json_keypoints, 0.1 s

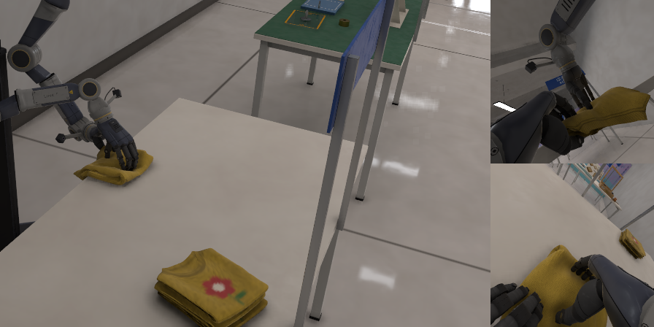R 424 -3 20, -3 0 -100, 100 -8 -3, 81, tips 15 -2 125, 21 94 125, 4 94 125, -12 89 121, -28 90 109. L 362 53 3, 84 -40 -38, -34 16 -93, 34, tips 16 -20 125, 21 -68 125, 4 -71 125, -13 -67 122, -28 -68 109. Base. Camera 1358 -1484 1051, -29 82 -50, 91 39 11
{"right": {"points": [427.2, -3.4, 140.2, 373.4, 0.7, 21.7, 474.0, -7.6, 18.8], "thumb": [15.1, -2.1, 124.7], "index": [20.6, 93.7, 125.3], "middle": [3.9, 94.1, 125.2], "ring": [-12.4, 89.0, 121.3], "little": [-27.7, 90.5, 108.8]}, "left": {"points": [262.1, 100.4, 48.1, 353.1, 57.2, -22.6, 371.7, 48.4, 27.7], "thumb": [15.7, -20.2, 124.8], "index": [20.6, -67.8, 125.1], "middle": [4.1, -71.2, 125.1], "ring": [-12.6, -66.6, 121.7], "little": [-27.8, -68.4, 109.4]}, "base": [0.0, 0.0, 0.000]}

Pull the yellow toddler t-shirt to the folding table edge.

{"right": {"points": [428.1, -3.4, 139.2, 374.4, 0.7, 20.7, 474.8, -7.7, 17.8], "thumb": [15.3, -1.5, 124.7], "index": [20.6, 93.5, 125.3], "middle": [4.0, 94.3, 125.3], "ring": [-12.5, 88.9, 121.3], "little": [-27.6, 90.5, 109.0]}, "left": {"points": [263.6, 100.3, 47.9, 357.3, 56.0, -15.7, 370.7, 49.6, 20.6], "thumb": [14.8, -26.2, 124.0], "index": [20.6, -67.8, 125.3], "middle": [4.1, -71.3, 125.2], "ring": [-12.6, -65.6, 121.7], "little": [-27.8, -67.6, 109.4]}, "base": [0.1, 0.0, 0.000]}
